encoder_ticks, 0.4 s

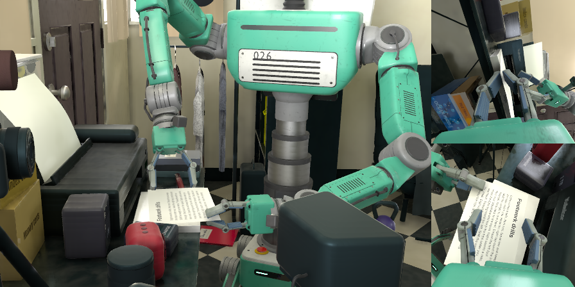R joints 121 4 19 96 -15 7 -19, 631 -115 69, 51 36 -78, 58 -81 0, 76. L joints 42 15 123 63 -27 -23 -22, 661 -14 18, 51 -86 0, 0 0 100, 3. Torso joints 230. Base. Camera 1575 359 448, -90 -36 -26, -37 93 1
3429,2097,2269,3140,1872,2124,1838,76,2530,2220,3443,2768,1738,1788,1798,3,230,0,0,2048

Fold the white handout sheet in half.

3430,2096,2269,3140,1872,2124,1838,76,2525,2203,3469,2751,1743,1828,1777,1,230,0,0,2048
